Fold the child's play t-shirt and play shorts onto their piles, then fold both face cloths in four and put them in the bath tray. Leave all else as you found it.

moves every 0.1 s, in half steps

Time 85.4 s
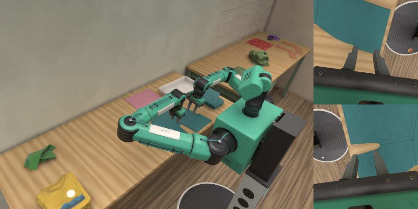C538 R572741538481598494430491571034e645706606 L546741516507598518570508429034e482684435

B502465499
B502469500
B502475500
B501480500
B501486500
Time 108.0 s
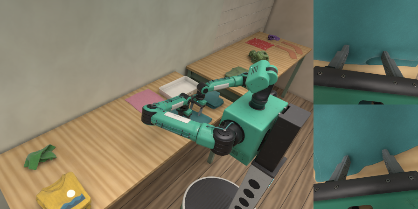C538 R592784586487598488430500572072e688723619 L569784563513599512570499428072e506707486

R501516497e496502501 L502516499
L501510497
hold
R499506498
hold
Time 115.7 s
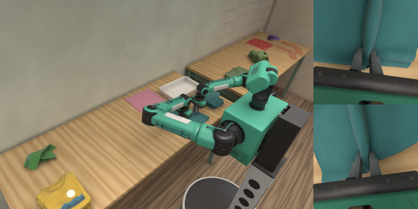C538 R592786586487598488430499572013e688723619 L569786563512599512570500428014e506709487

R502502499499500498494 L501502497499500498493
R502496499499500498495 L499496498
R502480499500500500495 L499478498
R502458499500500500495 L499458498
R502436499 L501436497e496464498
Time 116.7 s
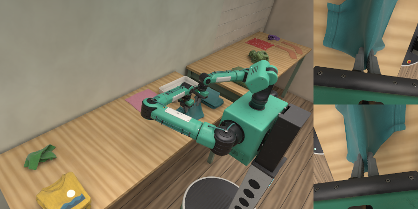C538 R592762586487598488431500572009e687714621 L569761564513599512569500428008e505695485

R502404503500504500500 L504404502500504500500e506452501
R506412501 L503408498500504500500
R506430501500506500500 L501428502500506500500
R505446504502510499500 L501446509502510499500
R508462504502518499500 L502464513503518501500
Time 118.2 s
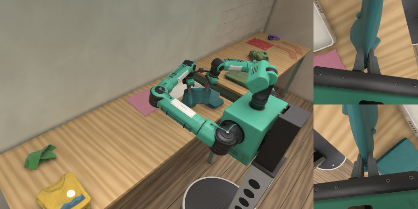C538 R605731588482598504484493599009e697698621 L573731583517598509515506401008e515684499

R518494498503532501500 L515492533506532501500
R516496499504532499500e507490500 L515496531506530501500
R513496498504532499500 L515498531504530499500
R512498499504532499500 L518498531504532499500
R513498501505532497500 L519498533506532498500
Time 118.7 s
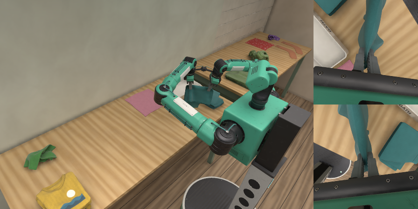C538 R609731589484598513514490598009e699696620 L577731592519598507486510401008e522686507

R513498501505530497500 L519498533506530498500
R512498499505530497500 L521498532506530498500e533504528
R511498498504532499500 L522498533506532498500
R512498499506532498500 L522498533505532497500
R511498502505532497500 L525498534505532497500
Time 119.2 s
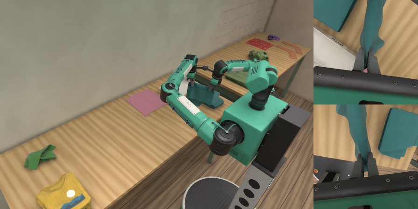C538 R612731589491597520541485590009e697695621 L583731602523597506459515410008e531688514

R509498503505530497500e491486501 L527498533506530498500
R508498502504530499500e494478499 L529498533506530498500
R509496499504532499500e494472499 L530498531506532498500
R507496500503532498500e492466498 L530500531506532498500
R504498502505530497500e490466499 L528500527506530498500
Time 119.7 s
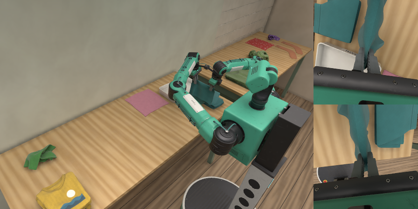C538 R614731591500597525564481574009e695689621 L590731611526596503436519426008e544690523

R503498501503518498500 L516498516504518499500
hold
hold
R499498496501500502500
R499498496 L501498497500500500500
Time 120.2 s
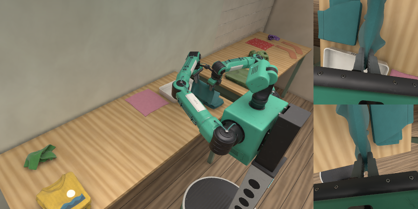C538 R615731591502596527570479568008e694687621 L592731614527596502430521432008e547690525

hold
hold
hold
hold
hold
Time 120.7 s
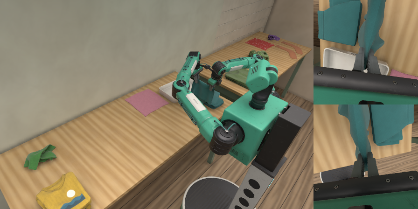C538 R615731591502596527570479568008e694687621 L592731614527596502430521432008e548690525

hold
hold
hold
hold
hold
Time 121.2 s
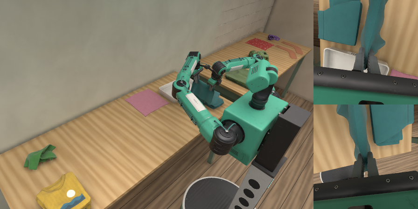C538 R615731591502596527570479568008e694687621 L592731614527596502430521432008e548690525

hold
hold
hold
hold
hold
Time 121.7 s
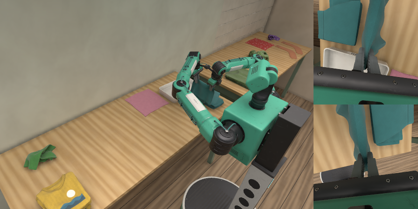C538 R615731591502596527570479568008e694687621 L592731614527596502430521432008e548690525

hold
hold
hold
hold
hold
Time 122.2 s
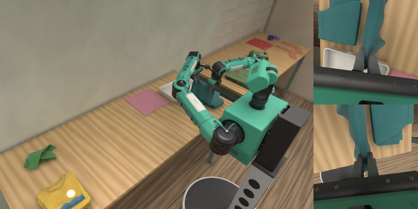C538 R615731591502596527570479568008e694687621 L592731614527596502430521432008e548690525

hold
hold
hold
hold
hold
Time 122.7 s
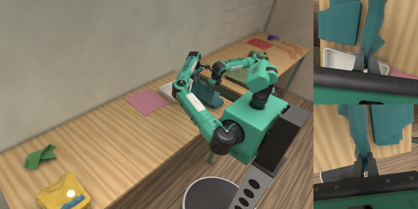C538 R615731591502596527570479568008e694687621 L592731614527596502430521432008e548690525

hold
hold
hold
B500497500
B501490500
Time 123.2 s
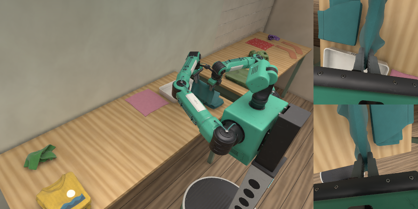C538 R615731591502596527570479568008e694687621 L592731614527596502430521432008e548690525

B501480500
B501469500
B502460500
B502451500
B503444500
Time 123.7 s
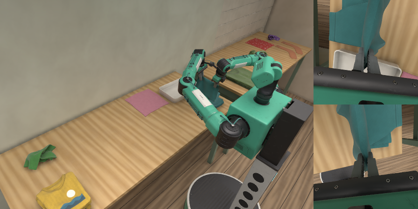C538 R626731604502596527570479568008e706687633 L604731627527596502430521432008e560690538

B503439500
B503436499
B502433499
B503433500
B503435500
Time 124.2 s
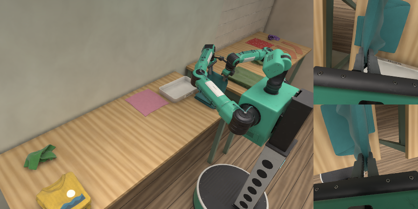C538 R650731628502596527570479568008e729687658 L628731651527596502430521432008e583690562

B503439500
B502445500
B502453499
B502461499
B502470500
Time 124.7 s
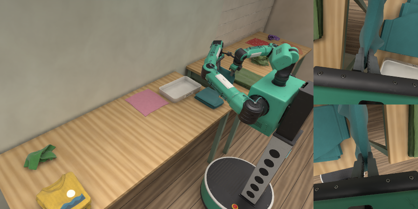C538 R669731648502596527570479568008e748687678 L647731671527596502430521432008e601690582

B501481500
hold
hold
hold
hold
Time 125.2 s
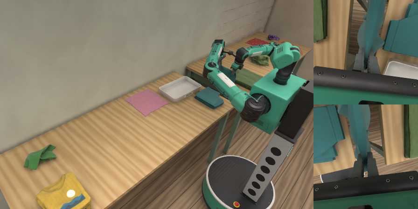C538 R671731651502596527570479568008e751687681 L649731674527596502430521432008e604690585

hold
L504498499
hold
hold
hold
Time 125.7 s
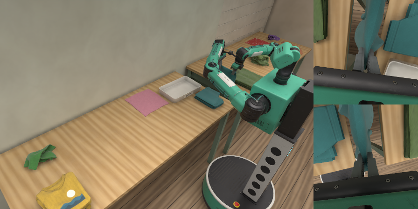C538 R672731652502596527570479568008e751687681 L650731675527596502430521432008e605690586

hold
hold
hold
hold
hold
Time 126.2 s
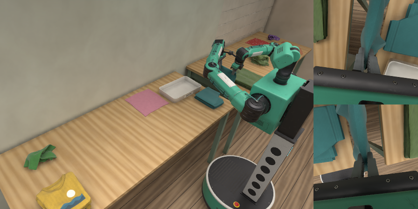C538 R672731652502596527570479568008e751687681 L650731675527596502430521432008e605690586

hold
hold
hold
hold
hold
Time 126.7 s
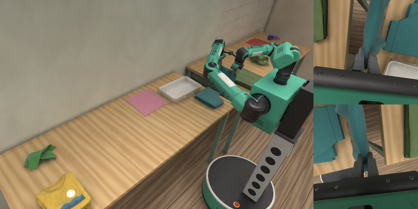C538 R672731652502596527570479568008e751687681 L650731675527596502430521432008e605690586

hold
hold
hold
hold
hold
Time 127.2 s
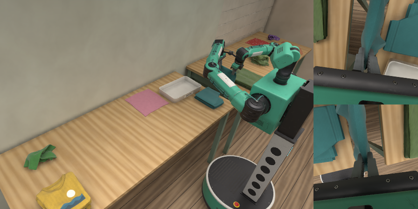C538 R672731652502596527570479568008e751687681 L650731675527596502430521432008e605690586

hold
hold
hold
hold
hold
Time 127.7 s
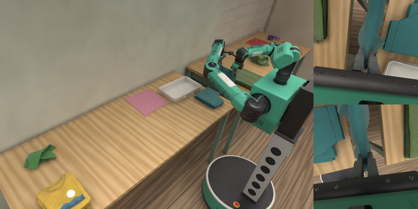C538 R672731652502596527570479568008e751687681 L650731675527596502430521432008e605690586

hold
hold
hold
hold
hold
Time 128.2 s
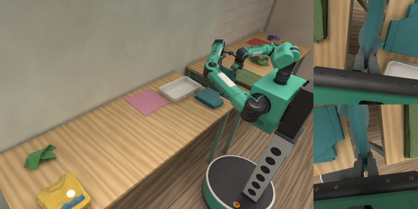C538 R672731652502596527570479568008e751687681 L650731675527596502430521432008e605690586

hold
hold
hold
hold
hold
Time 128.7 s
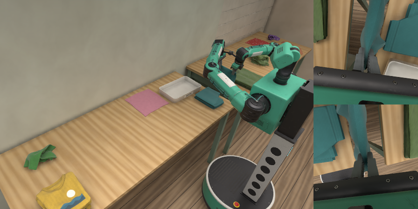C538 R672731652502596527570479568008e751687681 L650731675527596502430521432008e605690586

hold
hold
R503518501509500492500e487490502 L506518501509500492500
R508540504516500484500e472484502 L509540506516500484500
R505552504518500481500e460474501 L506556506518500481500
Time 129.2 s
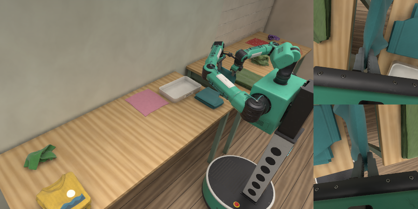C538 R673735652507594532569472567008e748685681 L651735676532595507431528433008e602694584

R504556499517500482500e450468497 L504556502517500482500
R505560497514500486500e450476497 L503560498514500486500
R504566495511500488500e453502502 L501564494512500489500
R502566499509500489500e455522504 L499568496512500489500
R498562501511500491500 L496564498509500489500
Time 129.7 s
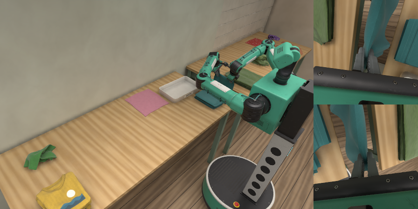C538 R673752653520588543564455562008e736682681 L652752676543588518436544438008e593709579

R496548498509500492500 L494548494508500490500
R493532493506500494500e456502496 L493528490507500493500
R482520481505500497500e444482492 L483518478507500496500
R471512467505500497500e426486487 L471514467505500497500
R459508453e418500485 L458510456504500495500
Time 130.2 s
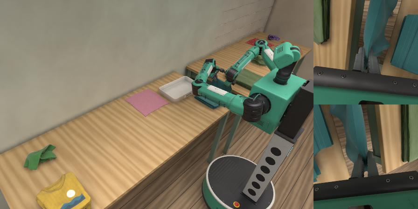C538 R670761650524584549561448559008e722683680 L648761673548584523438552440008e587717573

R451506448502500496500e408492477 L453508452504500495500
R455506451502500496500e408480470 L455508453
R458508456503500498500e422488473 L460510457503500498500
R462512461502500499500e433506475 L462508461
R463514462502500499500 L463510462502500496500
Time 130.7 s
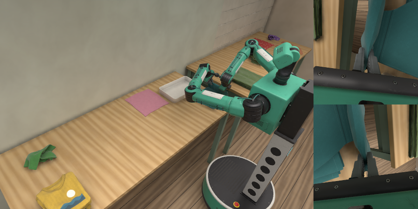C538 R658764639527582550560445558008e700681674 L636764662550582526440555442008e575721560

R462516465 L463510462
R462516465502500499500 L463512459
R463516462502500499500 L463510459502500499500e473510460
R463514459502498499500e437498463 L463512462e475508462
R465512458502498499500e437482456 L465514461502502499500e477508462
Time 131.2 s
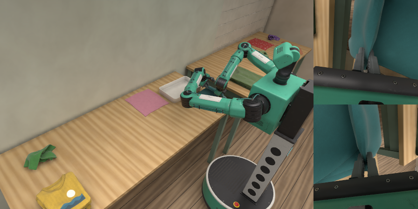C538 R648769629528581551559443557008e685684666 L626768652552581527441557442008e567725549

R466512460e443494458 L467514462
R467512462500500500500e455512468 L467512464
R471512467e463516474 L467510469
R473510470 L471510471
R474508472 L475508473
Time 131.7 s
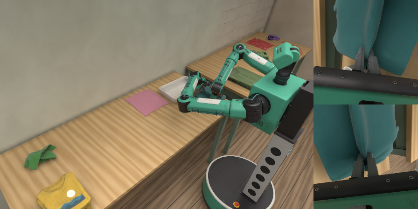C538 R640772620529580552558442557008e673685658 L618771643552581527441557443008e562726539

R479506476 L477506477
R483504478 L478506478
R485506481 L479506480
R486506483 L484506484
R492504488 L491504489
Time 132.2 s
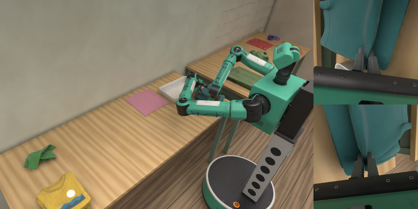C538 R635773615529580552558442557008e668687653 L612773638553581527441558443008e560728533

hold
R501502497
hold
hold
R499504496 L498500497
R496504493 L494500494
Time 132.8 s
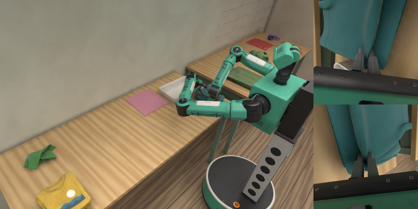C538 R634774614529580553558442557008e667688652 L612773638553580527441558443008e559728532

R493504490 L492502491
R493504490 L493502490
L496500493
hold
R499502496
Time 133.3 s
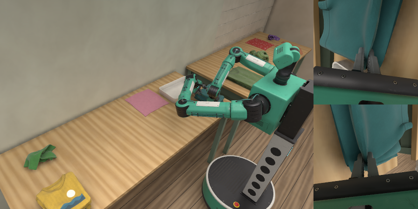C538 R633774613529580553558442557008e666688651 L610773636553580527441558443008e559728531

hold
R501502497498500501524 L499500498498500501524
R501500497497500502500 L499498498
R499498496495500503500 L501494497498500504500
R501498497495500503500 L501496497496498505500
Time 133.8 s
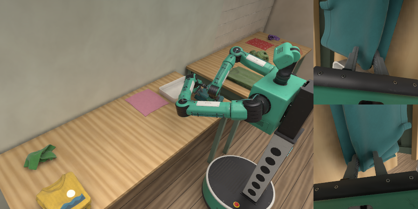C538 R632773613528581552559443557031e666688651 L610773636552581527441557443031e559727531

R501496497496500505500 L501494497495500503500
R501496497 L501494497497500502500
hold
hold
hold
hold
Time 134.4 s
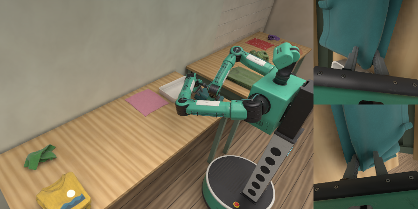C538 R632772612526582551560445558032e667687652 L610772636550583525440554441032e559726532

hold
L504500502
hold
L504498499
hold
hold
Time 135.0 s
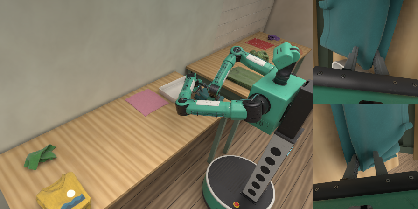C538 R632772612526582550560445558032e667687652 L610772636550583525440554441032e559726532

R498494489495500503500 L491494497496500505500
R491488479491500508500 L480488492493500507500
R488480474491500511500 L478480486491500511500e494470506
R486474476489500512500 L481476482489500512500e493460507
R483470478486500514500 L479470480486500514500e495458511
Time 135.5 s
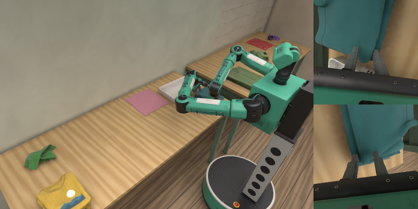C538 R630769608521586546563452561032e668686653 L606769634545587521437548439032e557720533

R481464479482500517500 L478466478482500517500
R483458485482500519500 L486458483482500519500
R489454491482500519500 L495454489482500519500
R495448496482500519500e547476534 L501446494480500521500
R499446498482500519500 L502444496482500519500
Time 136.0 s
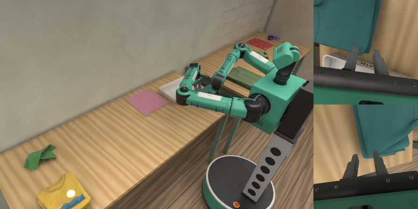C538 R625758604505595530569475568032e676681659 L602758630529595505431525432032e558708538

R499462498 L503460498489500512500
R502486499495500503500
R499498498
hold
hold
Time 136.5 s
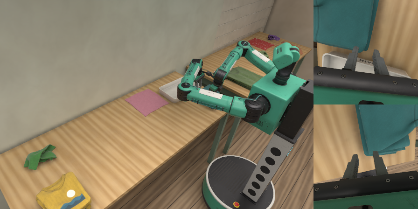C538 R625753604500597524570482569032e680680662 L602753629524597500430518431032e559704541

hold
R504500499
R506500501
hold
hold
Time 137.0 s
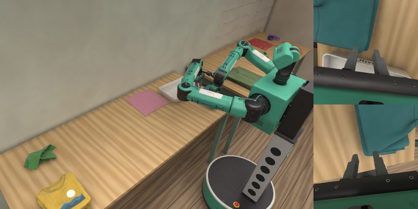C538 R625753605500597524570482569032e681680662 L602753629524597500430518431032e559704541

hold
B501502500
B503509500
B505520500
B508531500
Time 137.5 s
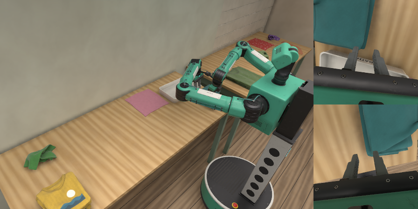C538 R621753602500597524570483569032e677680661 L598753627524597500430517431032e555704539

B511540500
B514549500
B516555500
L502498499 B517561500
B518565500
